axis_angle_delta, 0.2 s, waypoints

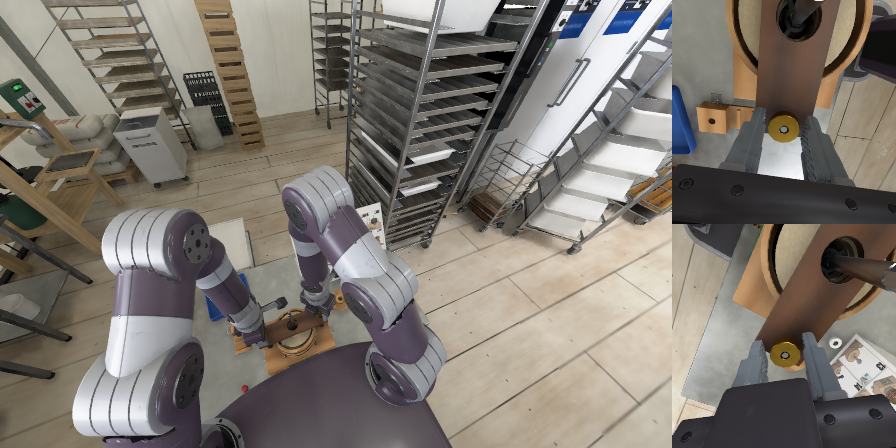R 299 -94 210, 0 0 -100, 77 64 0, 38. L 303 90 209, 0 0 -100, -100 7 -1, 38. Base. Camera 16 -31 932, 63 -27 -73, -39 -92 0

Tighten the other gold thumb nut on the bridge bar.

right position: 0.1 -0.1 0.0; rotation: 0.00 0.00 1.00 26.3
left position: 0.0 -0.1 0.1; rotation: 0.01 0.02 1.00 26.6
base: 0.0 0.0 0.0
